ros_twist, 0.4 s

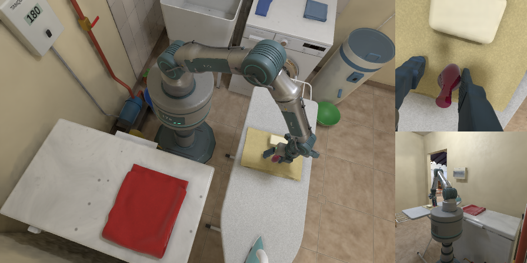R 209 587 60, -1 -1 -100, 0 100 -1, 63. Camera 620 270 1092, -38 -10 -92, -31 95 2

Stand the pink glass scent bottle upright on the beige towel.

twist: {linear: {x: 0.001, y: 0.010, z: 0.008}, angular: {x: 0.00, y: 0.00, z: 0.00}}
gripper: {position: 0.063}
